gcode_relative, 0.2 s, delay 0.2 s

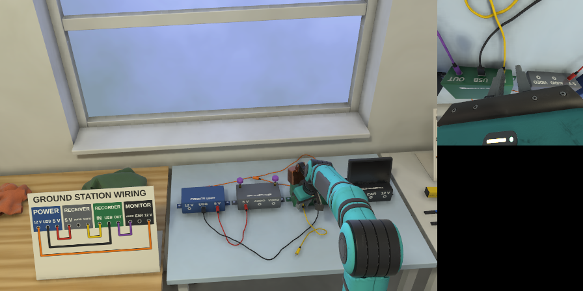R 651 301 66, 22 25 -95, -76 64 -1, 24. Camera -575 39 1253, 72 36 -59, 42 -91 -3

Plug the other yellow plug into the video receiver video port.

G91 G1 X-18.2 Y-2.7 Z1.5 A0.0 B-0.4 C14.1 S24.4
